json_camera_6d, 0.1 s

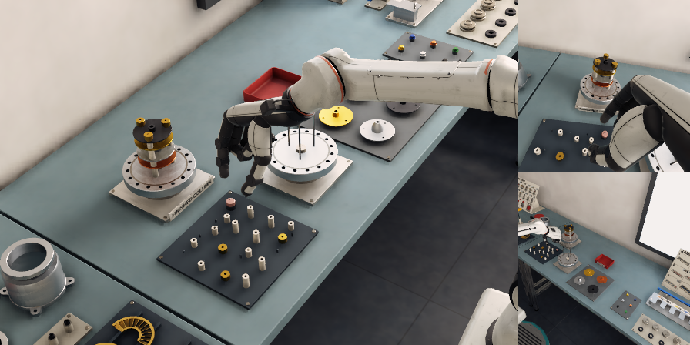R -44 7 1463, -25 88 41, -63 -47 62, 29, tips 21 29 177, 21 97 178, 9 62 105, -14 57 94, -31 55 85. Base. Camera 1079, -5 -75 -66
{"arm": {"position": [-0.044, 0.007, 1.463], "rotation": [-0.735, 0.100, -0.670, -0.628, -0.472, 0.619], "gripper": 0.029, "thumb": [0.021, 0.029, 0.177], "index": [0.021, 0.097, 0.178], "middle": [0.009, 0.062, 0.105], "ring": [-0.014, 0.057, 0.094], "little": [-0.031, 0.055, 0.085]}, "base": [0.000, 0.000, 0.000]}

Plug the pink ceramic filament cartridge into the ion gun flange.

{"arm": {"position": [-0.051, 0.018, 1.512], "rotation": [-0.746, -0.004, -0.666, -0.567, -0.520, 0.639], "gripper": 0.017, "thumb": [0.021, 0.040, 0.177], "index": [0.022, 0.092, 0.178], "middle": [0.009, 0.062, 0.106], "ring": [-0.014, 0.057, 0.094], "little": [-0.030, 0.055, 0.085]}, "base": [0.000, 0.000, 0.000]}
